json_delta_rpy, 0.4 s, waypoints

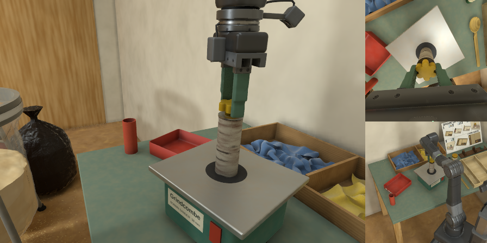R 459 -246 258, 0 0 -100, -69 -72 0, 41. Camera 84 -404 377, 77 54 -35, 58 -82 1

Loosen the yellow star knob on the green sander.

{"arm": {"position": {"x": -1.6, "y": 0.1, "z": 1.5}, "rotation": {"roll": 0.0, "pitch": 0.1, "yaw": 0.1}, "grip": 0.53}}
